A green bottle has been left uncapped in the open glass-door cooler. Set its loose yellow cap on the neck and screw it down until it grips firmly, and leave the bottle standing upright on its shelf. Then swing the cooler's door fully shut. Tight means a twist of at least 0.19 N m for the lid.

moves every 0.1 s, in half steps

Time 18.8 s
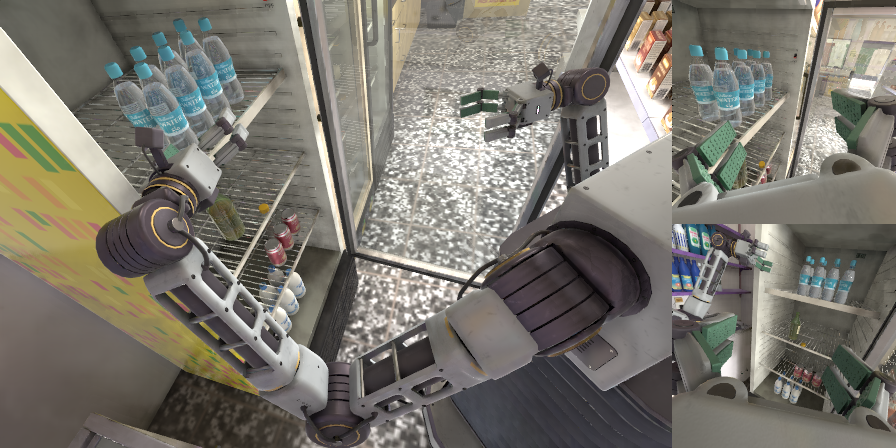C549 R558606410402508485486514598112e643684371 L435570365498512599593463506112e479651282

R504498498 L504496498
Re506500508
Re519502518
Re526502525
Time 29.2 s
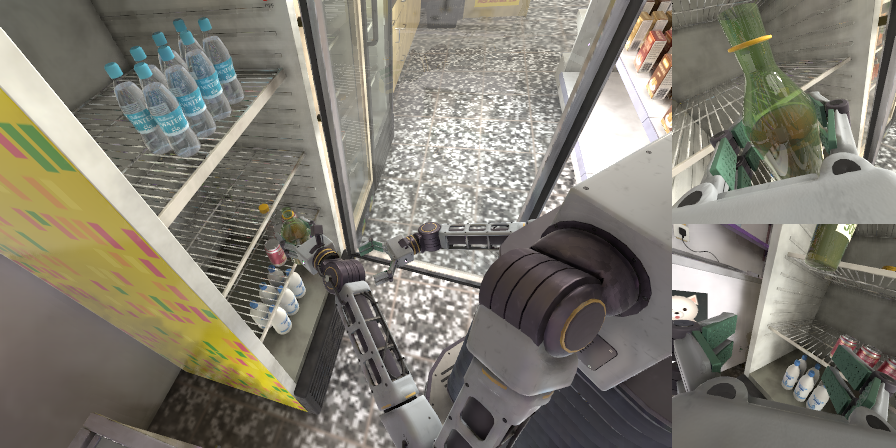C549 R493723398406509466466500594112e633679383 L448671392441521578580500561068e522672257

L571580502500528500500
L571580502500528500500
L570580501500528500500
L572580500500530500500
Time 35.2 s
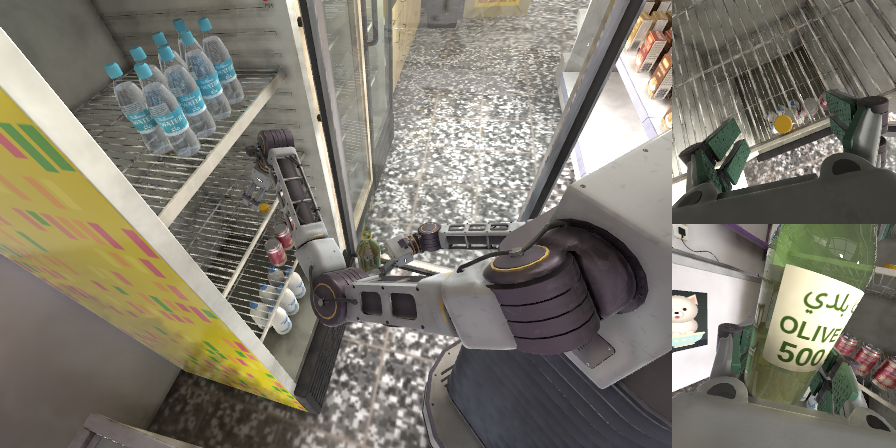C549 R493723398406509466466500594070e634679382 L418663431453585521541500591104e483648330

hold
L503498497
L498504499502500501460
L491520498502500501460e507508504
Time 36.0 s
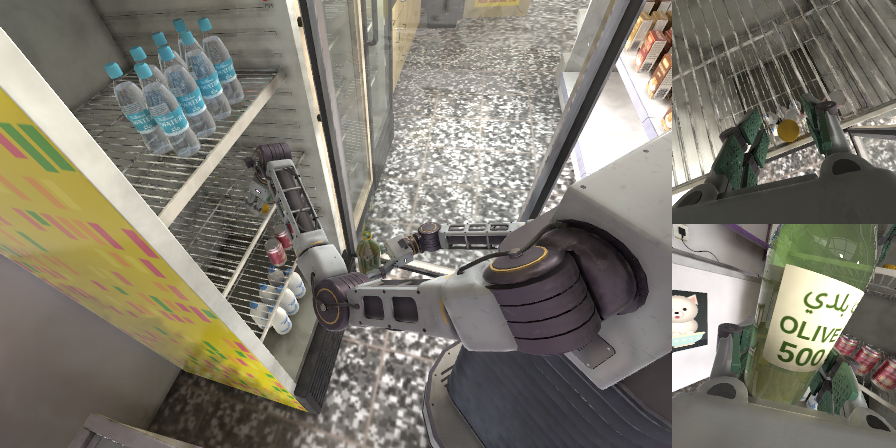C549 R493723398406509466466500594070e634679382 L414672430452585522541500591054e484650329

L500512500
hold
hold
hold
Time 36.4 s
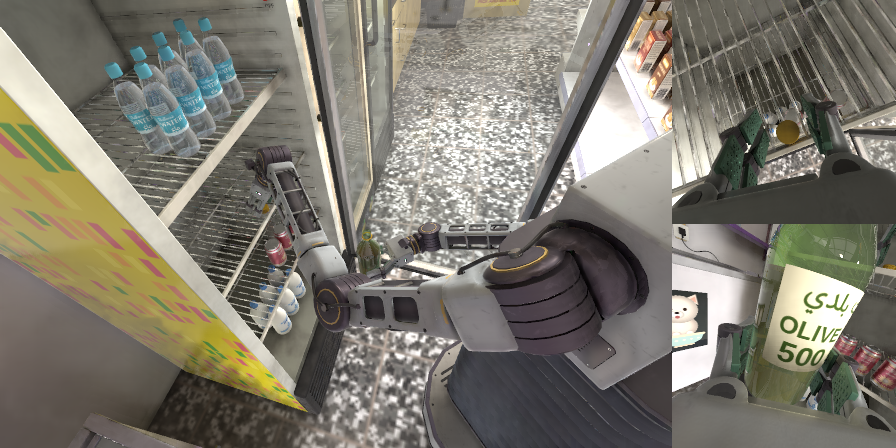C549 R493723398406509466466500594070e634679382 L414674430452585522541500591054e484650329

hold
hold
hold
hold
L503494497500500500460
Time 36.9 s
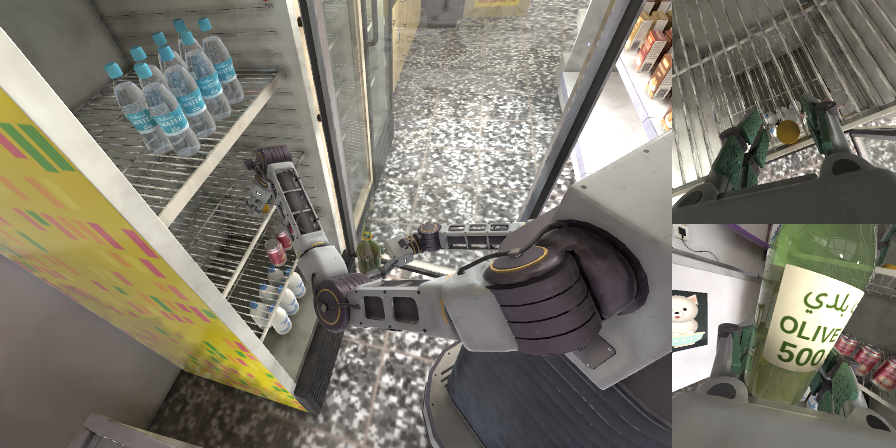C549 R493723398406509466466500594070e634679382 L414674430452585522541500591054e484650329

L503494497500500500460
L504496498500500500460
L504496498500500500460
L504496498500500500490
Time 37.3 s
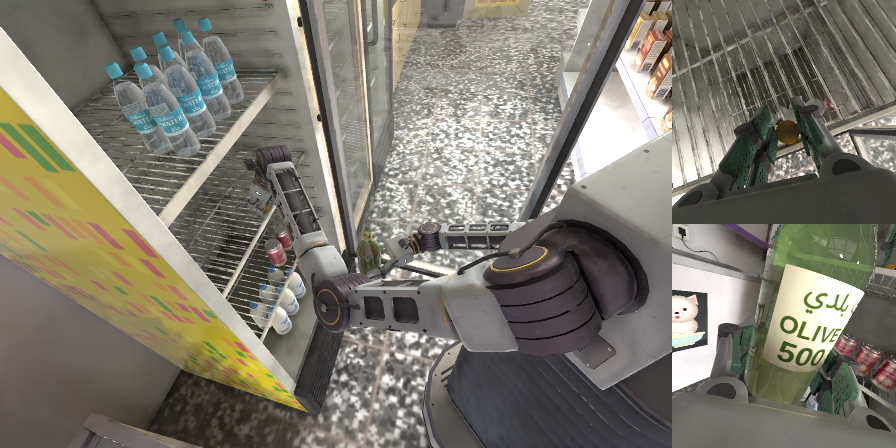C549 R493723398406509466466500594070e634679382 L414674430452585522541500591029e484650329

L504496498500500500490
L504496498499500502490
hold
hold
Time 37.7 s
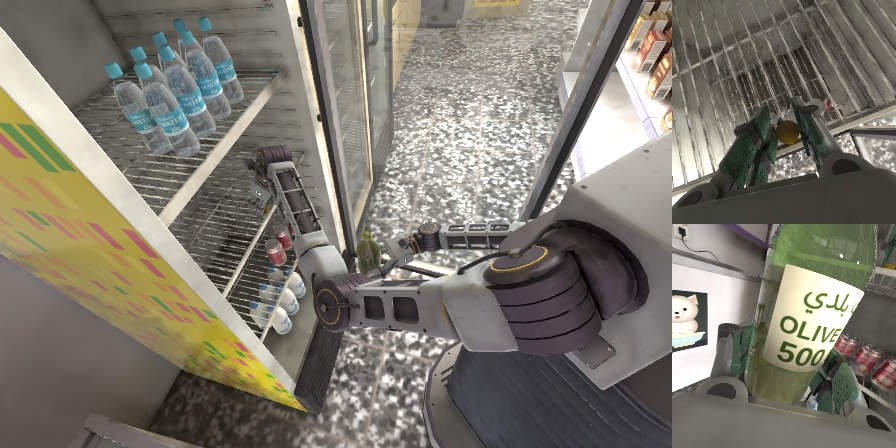C549 R493723398406509466466500594070e634679382 L414673430452585521541500591029e484650329

hold
hold
L508478496
L516460493502502501500
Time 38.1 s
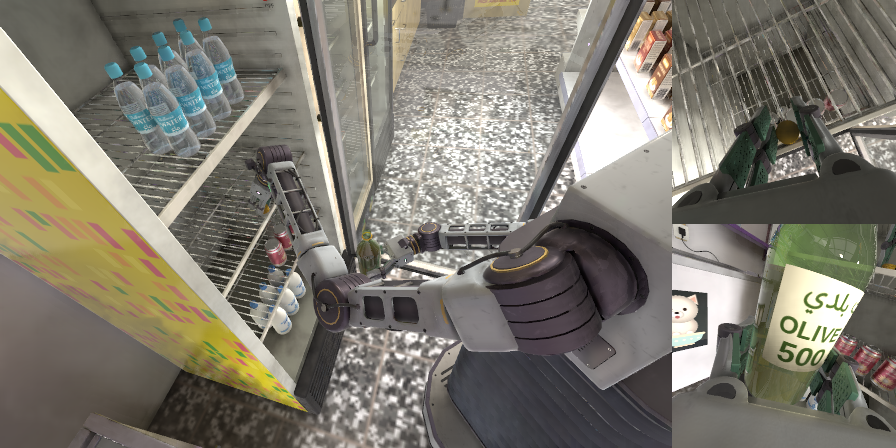C549 R493723398406509466466500594070e634679382 L414672429452585521541500591029e484650329

L536448488502508501500
L558450483500516500500
L579466480498524499500
L593484479498530499500e508528460
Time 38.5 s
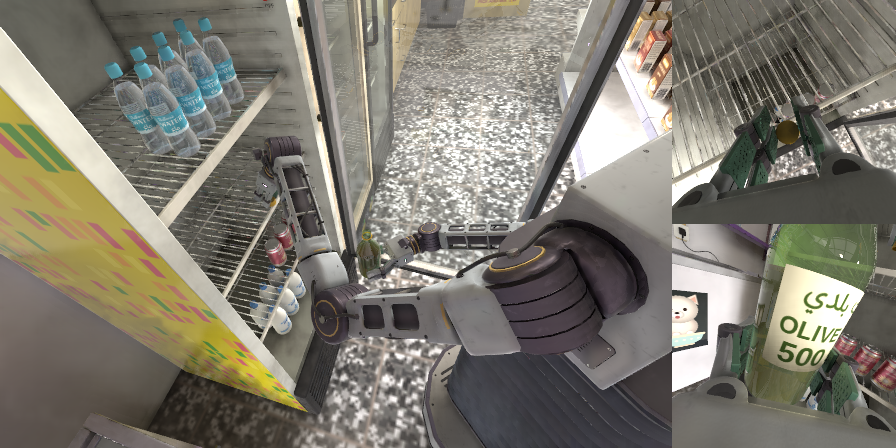C549 R493723398406509466466500594070e634679382 L426663426454584527551500586029e483652322

L600494477498534499500e511530455
L600496477498534499500
L600498477498534499500
L602502478500534497500
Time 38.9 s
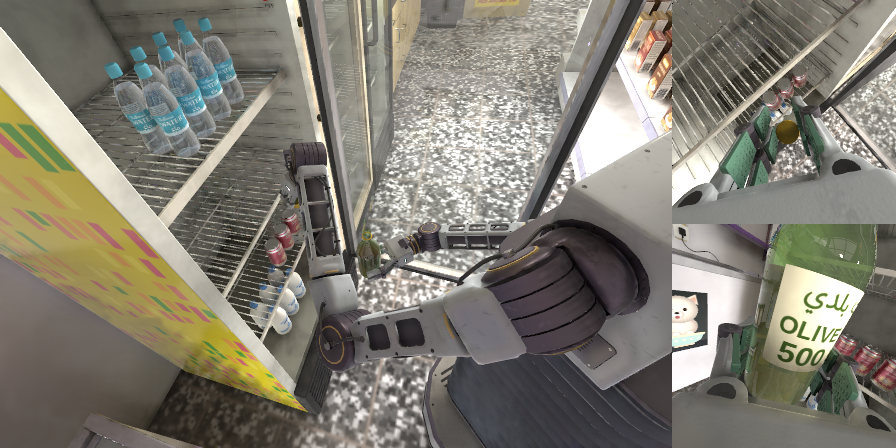C549 R493723398406509466466500594070e634679382 L447663422462585538571501570029e485658311

L600504477501534498500e512520458
L601506475500534500500e512520461
L601510475498534499500e512516463
L600512477498534499500e511512465
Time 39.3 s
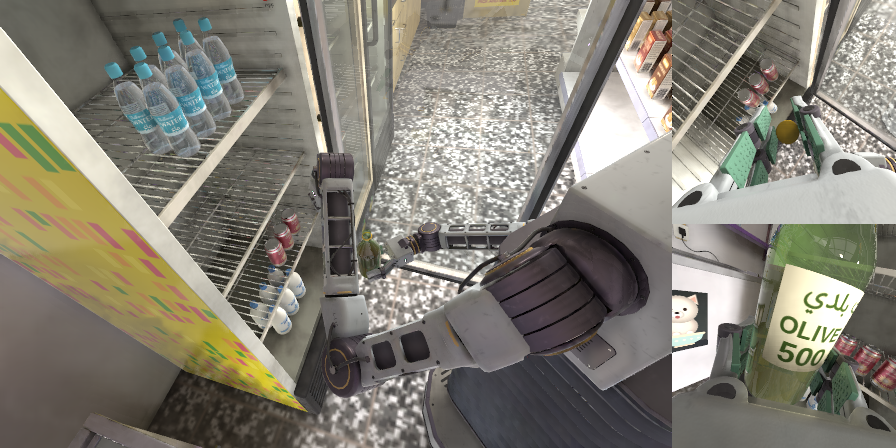C549 R493723398406509466466500594070e634679383 L468665417473585546587500550029e487662301

L600512477498532499500e511510465
L599514475500532500500e508506465
L590512479500530500500e490488465
L578512482498526499500e482482472
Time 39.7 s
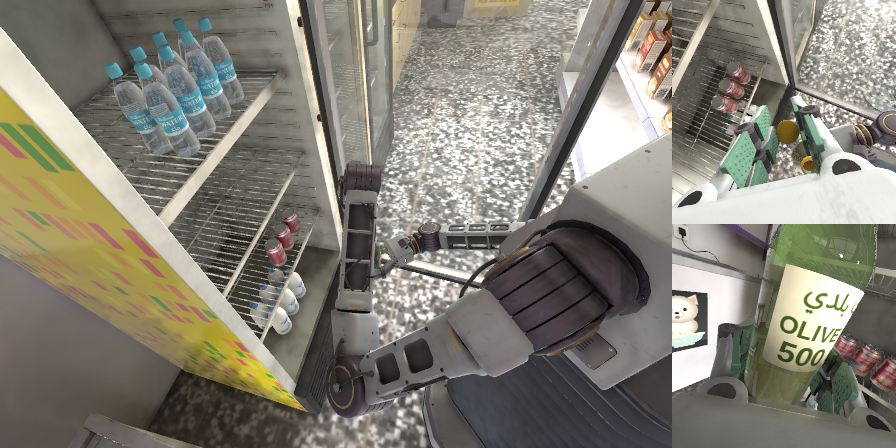C549 R493723398406509466466500594070e633679383 L489668412484584551596501529029e488662292

L547506487e492490485
L518500497500506497500
L506498499
L503498500500500500500
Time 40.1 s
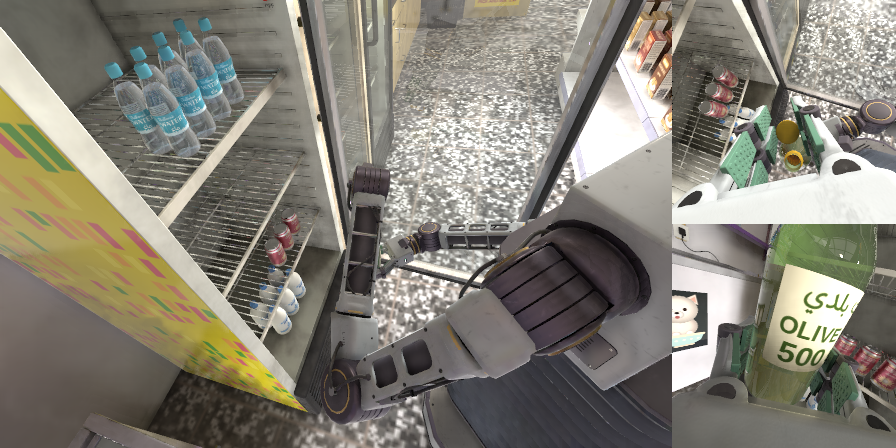C549 R493723398406509466466500594070e633679383 L494669411489585552598500522029e487661290

hold
L504496495497500500500
L502504478487500497500
L500510466475500495500e476478506
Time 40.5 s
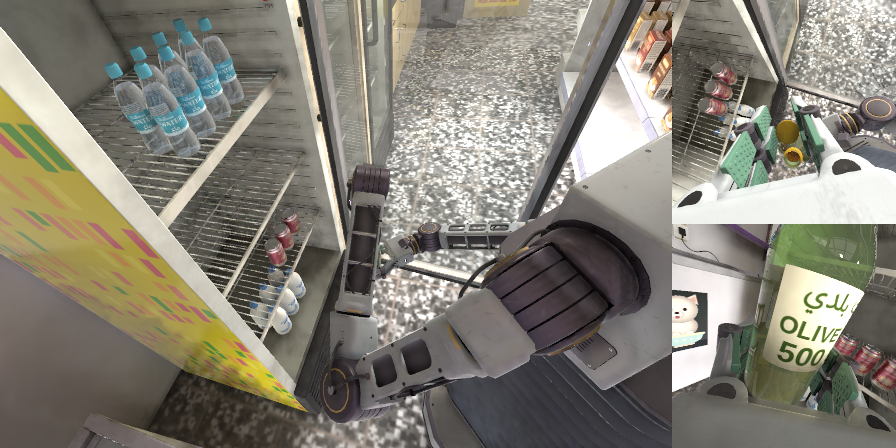C549 R493723398406509466466500594070e633679382 L494670409489587548598500522029e486660290

L500510469471500494500e465464520
L505508478468500492500e465464536
L507510485468500492500e471466544
L505508488471500494500e477470540
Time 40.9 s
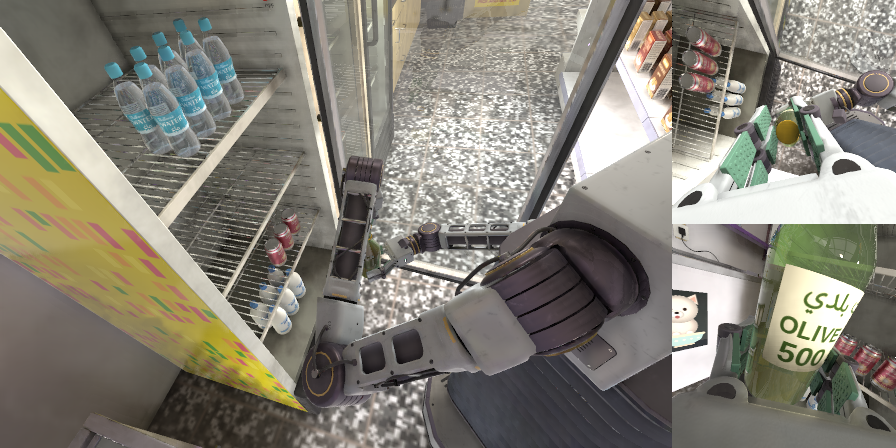C549 R493723398406509466466500594070e633679383 L494672404494595530597500522029e479653296

L505504488481500497500e482474522
L506500487e484480500
L506498487e487482487
L506498487506500499500e488480477
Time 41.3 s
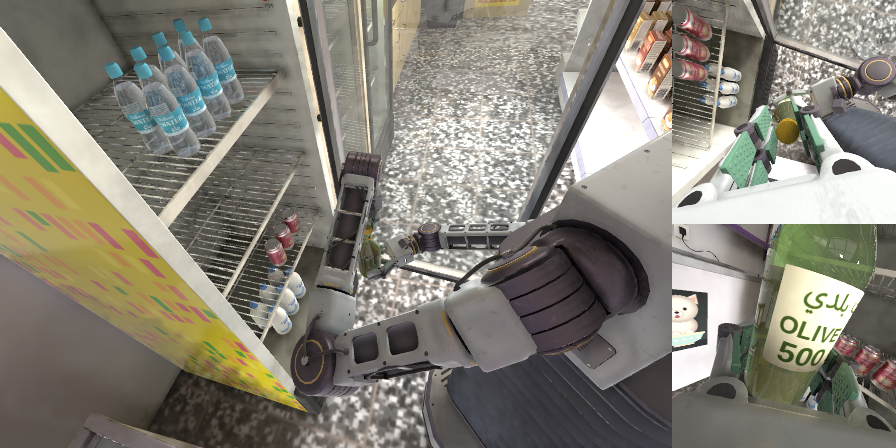C549 R493723398406509466466499594070e634679382 L495674401495598519597500522029e475647297

L505496488519500503500e483468452
L505498488529500506500e485466428
L504498485535500508500
L505496488535500508500
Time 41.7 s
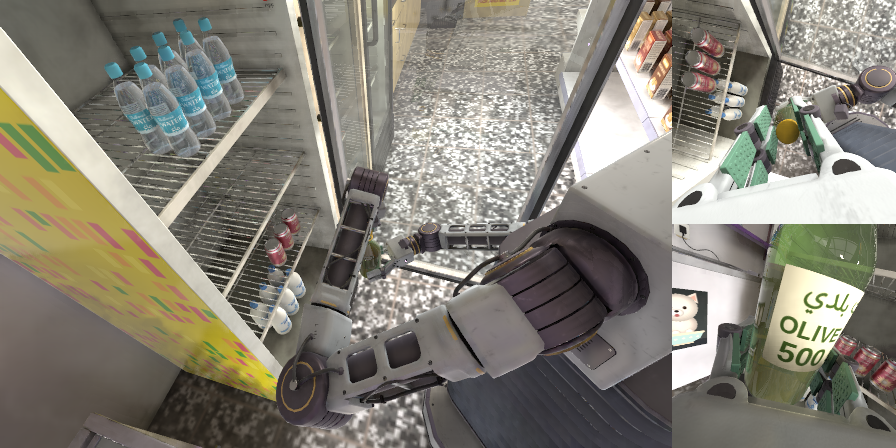C549 R493723398406509466466499594070e634679382 L495674399492594534597500522029e473640283

L505498491527500505500
L505500497520500504500
L504506501
L503508503
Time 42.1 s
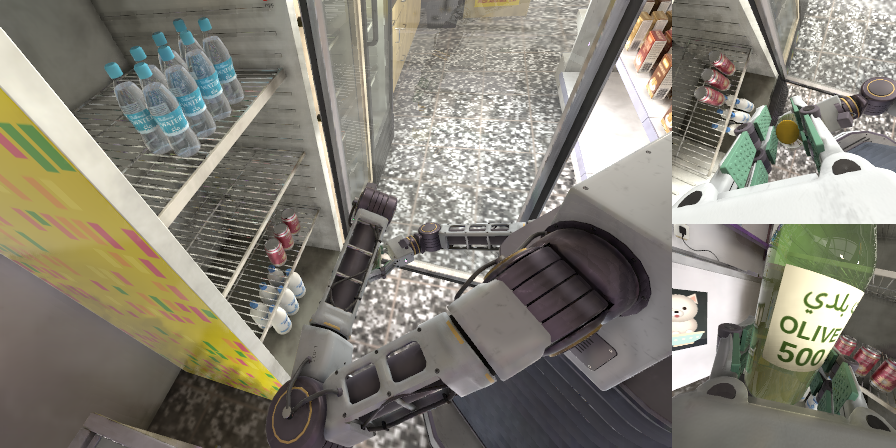C549 R493723398406509466466499594070e633679382 L495675398488585551597500522029e472635273

hold
L504500498
hold
hold
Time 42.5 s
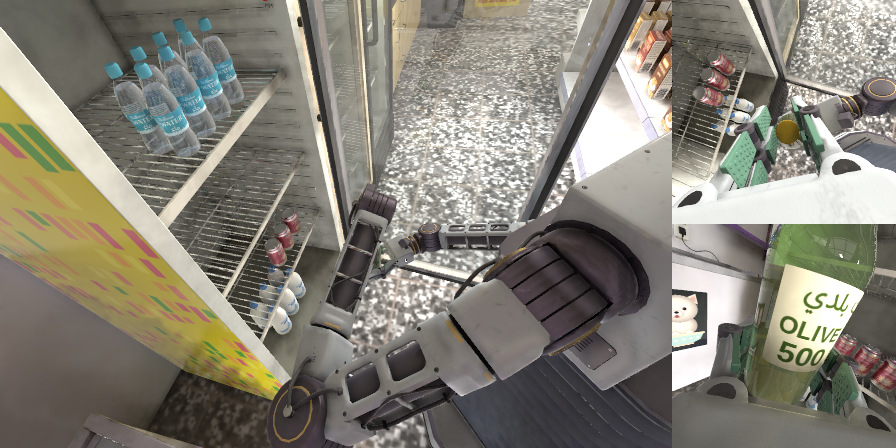C549 R493723398406509466466500594070e633679382 L495676399488585551597500522029e473635273

L504498498500500500524
hold
hold
hold
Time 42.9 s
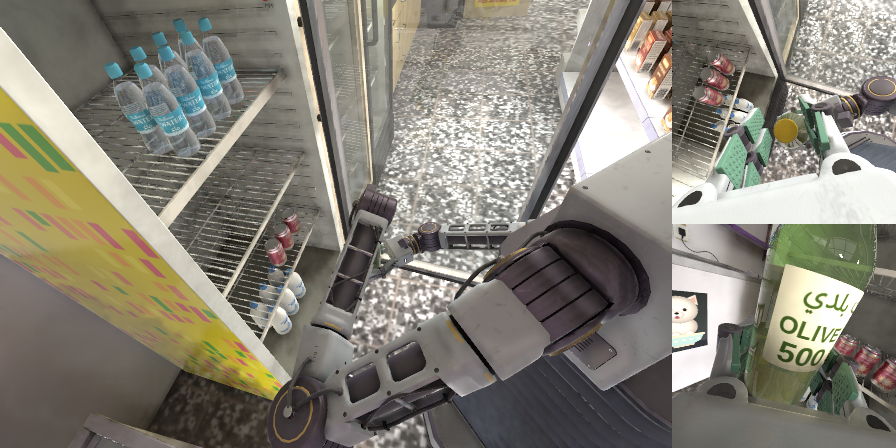C549 R493723398406509466466500594070e633679383 L495676399488585551597500522053e473635273

hold
hold
L501498498496500499500
L503500497487500497500
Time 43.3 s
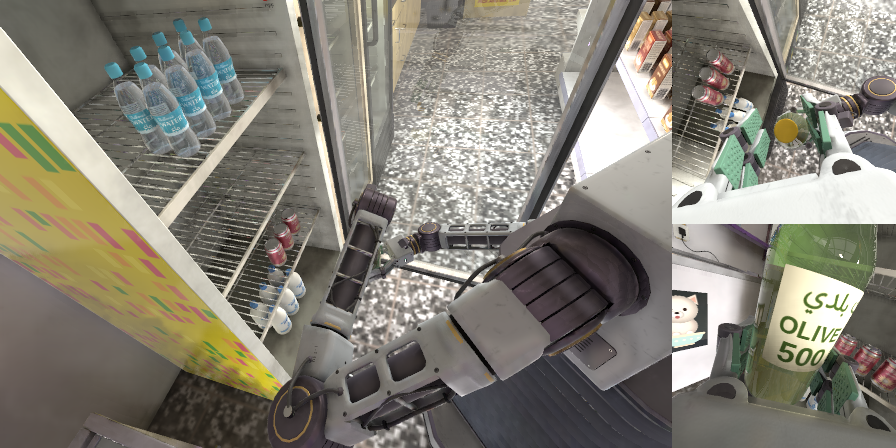C549 R493723398406509466466500594070e633679383 L495676398489586550597500522054e473635274

L503502497475500495500
L503502497471500494500
L504502498470502493500
L505504497468500494500
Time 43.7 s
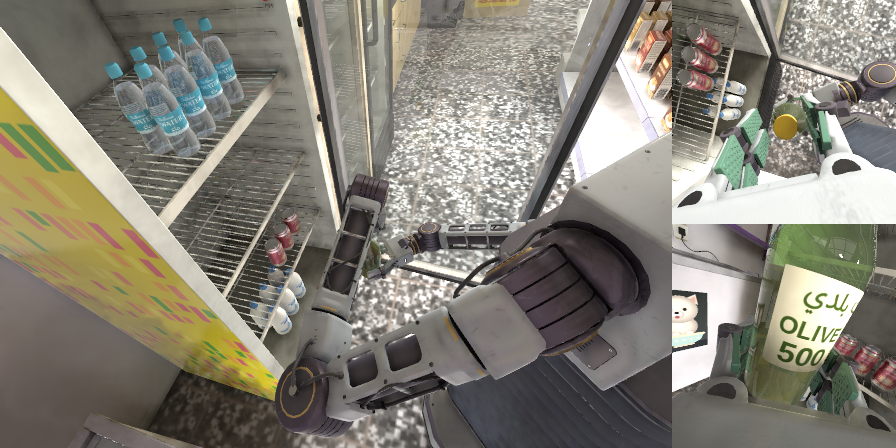C549 R493723398406509466466500594070e633679383 L495678398493594532598499522054e473641284

L504502495468500494500
L504502495468500494500
L504502495470500493500e498502558
L505502497474500494500e492486550
